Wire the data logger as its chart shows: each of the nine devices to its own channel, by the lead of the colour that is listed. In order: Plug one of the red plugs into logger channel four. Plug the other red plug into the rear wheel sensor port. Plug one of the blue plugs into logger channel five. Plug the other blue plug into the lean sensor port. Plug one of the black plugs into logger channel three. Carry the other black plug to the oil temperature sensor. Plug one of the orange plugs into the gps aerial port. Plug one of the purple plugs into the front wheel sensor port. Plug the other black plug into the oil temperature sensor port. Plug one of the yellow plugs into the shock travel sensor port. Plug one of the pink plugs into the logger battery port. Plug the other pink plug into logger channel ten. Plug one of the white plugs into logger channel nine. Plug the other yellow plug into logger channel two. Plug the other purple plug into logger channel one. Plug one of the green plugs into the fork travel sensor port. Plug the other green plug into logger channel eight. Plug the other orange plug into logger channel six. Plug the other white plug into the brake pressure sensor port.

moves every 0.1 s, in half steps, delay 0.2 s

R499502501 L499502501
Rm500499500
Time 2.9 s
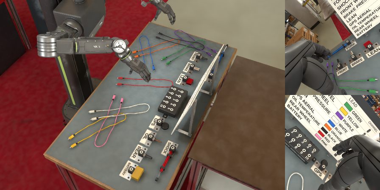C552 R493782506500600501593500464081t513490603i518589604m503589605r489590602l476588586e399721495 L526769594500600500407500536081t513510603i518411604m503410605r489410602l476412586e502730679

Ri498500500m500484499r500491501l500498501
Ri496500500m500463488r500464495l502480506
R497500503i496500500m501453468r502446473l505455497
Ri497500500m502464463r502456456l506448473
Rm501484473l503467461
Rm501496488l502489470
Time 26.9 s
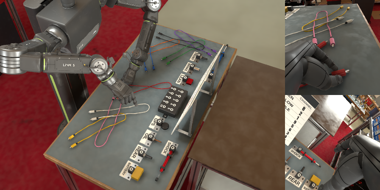C552 R479752444500600501588500453061t513489603i513589604m505537563r491534556l482532550e385691445 L463842546441581504506500600006t512474605i514450606m505463553r492466548l482466543e508764625

Lt500502500l500501504
Lm500500503r500501505
L499504501m500500502
L499506501i500501500m500500502r500500504l500500501
L499508501r500500501l500500501
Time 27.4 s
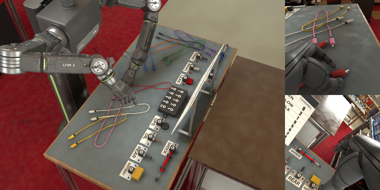C552 R479752444500600501588500453061t513489603i513589604m505537563r491534556l482532550e385691445 L463842546441581504506500600013t512478605i513442606m505464559r492467554l482467547e508764625

L499508501m500500502r500500501l500500501
Ll500500501
Lm500499501l500500502
Lm500499501
hold
Li499501500
Lt498499499
Lt499494500i500506500
Lt499495500
Li500506500
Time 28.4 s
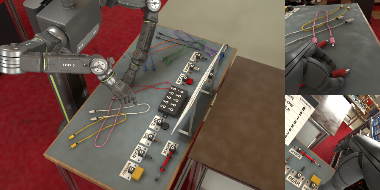C552 R479752444500600501588500453061t513489603i513589604m505537563r491534556l482532550e385691445 L463843546441581504506500600013t513479604i513443606m505464562r492467555l482467550e508765624

Lt499495500i500508500
Lt499495500i500508499
Lt500495500i501510499
Lt500494499i501511498
Lt500495498i501509497
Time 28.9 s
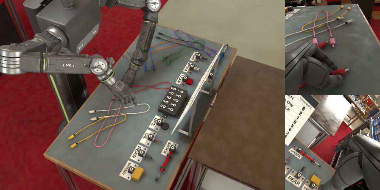C552 R479752444500600501588500453061t513489603i513589604m505537563r491534556l482532550e385691445 L463843545442581503506501600003t513472605i513448607m505464562r492467555l482467550e507765625

Lt500492497i502512496m500500498r500500498l501500498
L497504506t500491497m500500497
L497498506t500491497r500500497
L499490504m500500497l500500498
L499482501t500493498i501509497r500500498
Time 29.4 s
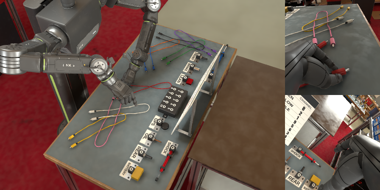C552 R479752444500600501588500453061t513489603i513589604m505537563r491534556l482532550e385691445 L463843546441581503506500600002t513471605i514451607m505464560r492467554l482467548e508765625

L499476501t501495499i501507498m500500497r500500498l500500498
L499476501r500499498
L499476501t501493498m500500499l500499499
L499482501
L499488501
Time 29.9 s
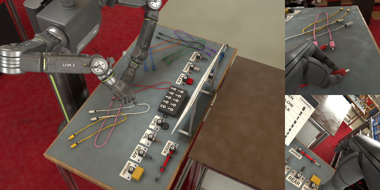C552 R479752444500600501588500453061t513489603i513589604m505537563r491534556l482532550e385691445 L463839546442581504506500600003t513472605i514451606m505463556r492467551l482467546e509762625

hold
hold
hold
hold
hold
hold
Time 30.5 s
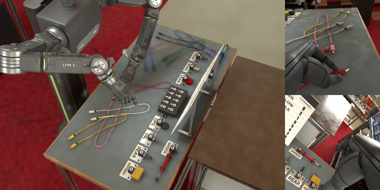C552 R479752444500600501588500453061t513489603i513589604m505537563r491534556l482532550e385691445 L463836546441581504506500600002t513472605i514451607m505463556r492466550l482466546e509760626

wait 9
Lt502493498i500507498m500500501
hold
hold
hold
hold
hold
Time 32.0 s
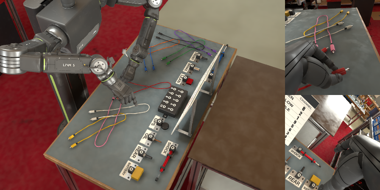C552 R479752444500600501588500453061t513489603i513589604m505537563r491534556l482532550e385691445 L463836546441581504506500600002t514471605i513451607m505463557r492466550l482466546e509760626

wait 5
L501498501
L503492500
L508482497
L513476493500502497500t499494498e510476499
L520472489499504493500
L527470484497506486500e520456480
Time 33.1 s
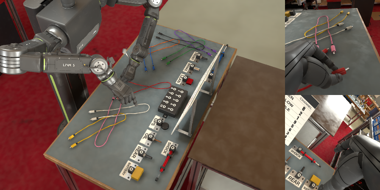C552 R479752444500600501588500453061t513489603i513589604m505537563r491534556l482532550e385691445 L464834546442581504506500600002t514471605i513451607m505463557r492466550l482466546e510758626

L537466477497510477500
L542466472497512469500e523444469
L545468469497514463500e517456475
L545474469494516460500
L542476469493516459500
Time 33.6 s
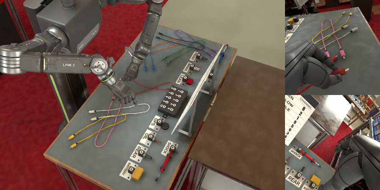C552 R479752444500600501588500453061t513489603i513589604m505537563r491534556l482532550e385691445 L472827541455589506513500599002t513472604i513451607m505463557r492466550l482466546e514748621

L542478469492518460500
L540482469490516459500
L537486472490516459500
L537488472489516460500
L537488472489518460500
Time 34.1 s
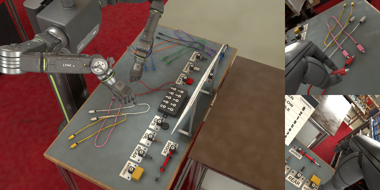C552 R479752444500600501588500453061t513489603i513589604m505537563r491534556l482532550e385691445 L482822534484599504525500597002t513472604i513451607m505463557r492466550l482466546e516744616

L540490472486518460500
L541492473486516460500
L541494476485516462500
L541494476485516462500
L541496476482516462500t502493499
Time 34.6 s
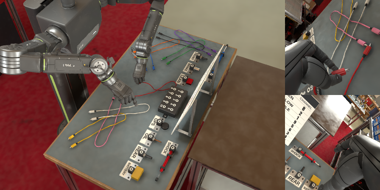C552 R479752444500600501588500453061t513489603i513589604m505537563r491534556l482532550e385691445 L491819528511599496536500593002t513472604i513451607m505463557r492466550l482466546e516743614

L541498473482516462500
L544498473480518463500
L545500472480518463500
L548502472479516465500t500493498
L548504469479516465500t500492497i502508497m500500499r499499500
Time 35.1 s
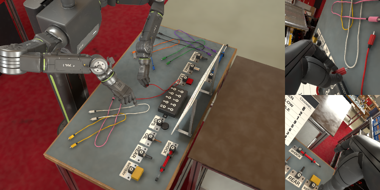C552 R479752444500600501588500453061t513489603i513589604m505537563r491534556l482532550e385691445 L501818521536591481548500588002t514471605i513451607m505463557r492466550l482466546e516747615

L551506469476516465500t500491497i502509497r499499499
L555510468476516465500i502510497m500499498l500500499
L562514466476516467500i501510497r500499498
L568520466476516470500m500500498
L569524468480514475500m500500499l500499499
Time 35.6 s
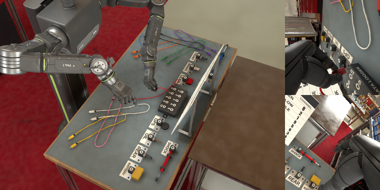C552 R479752444500600501588500453061t513489603i513589604m505537563r491534556l482532550e385691445 L514818513556572459559499580002t514471605i514451606m505463556r491465550l482466545e514755615

L565526472484510482500
L558526473490506487500
L551524477
L544522482
L534518486
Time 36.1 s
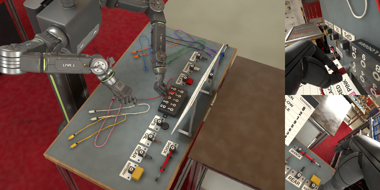C552 R479752444500600501588500453061t513489603i513589604m505537563r491534556l482532550e385691445 L529822505562557446566499575002t514471605i513451606m505463555r492464548l482465544e512763611

L524516490t499494498i501507498
L514512494t499495498i501506498m500500501r500500501l501501501
L506508497t499494498
Lt500493498m500501502r500501502
Ll500500501
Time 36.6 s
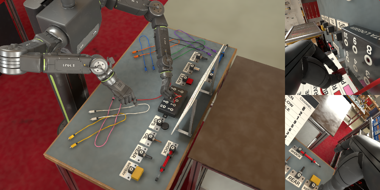C552 R479752444500600501588500453061t513489603i513589604m505537563r491534556l482532550e385691445 L535826502562557446566499575002t513471605i513451606m505463555r492464548l482465544e512764607

hold
hold
L500502503497500497500
L500504503494500494500
L500508503492500492500
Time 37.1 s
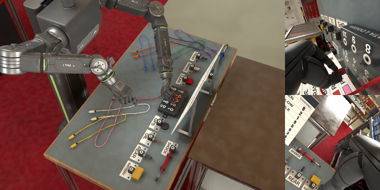C552 R479752444500600501588500453061t513489603i513589604m505537563r491534556l482532550e385691445 L535826502562556446566499575001t513471604i513451606m505464557r492465550l482466546e511765606

L500510503489500489500
L499512501487500487500
L499512501489500489500
L500510500
L500506500496498496500
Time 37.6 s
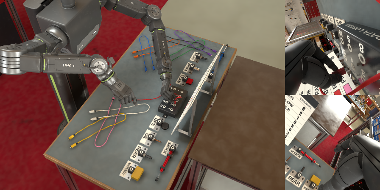C552 R479752444500600501588500453061t513489603i513589604m505537563r491534556l482532550e385691445 L535828502566547442566500575001t513471604i513451606m505464557r492465550l482466546e506774609

hold
L499502501
hold
hold
hold
